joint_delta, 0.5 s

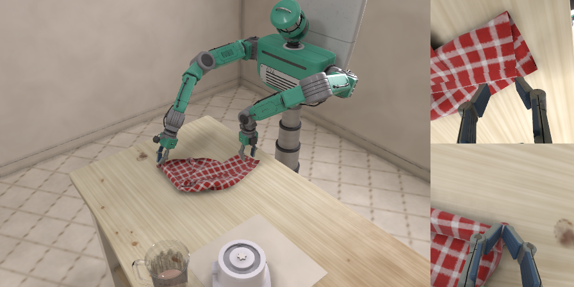R joints 97 0 41 47 -72 -40 48, 765 -126 961, 48 0 -88, 0 -100 0, 4. L joints 114 18 48 110 -76 -52 -22, 442 126 978, 0 0 -100, -99 17 0, 41. Torso joints 421. Base. Camera 1409 1129 2040, -50 -64 -58, -78 62 -2

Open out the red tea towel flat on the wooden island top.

R499501501499501500498502 L494457477486483491539500 B500500500
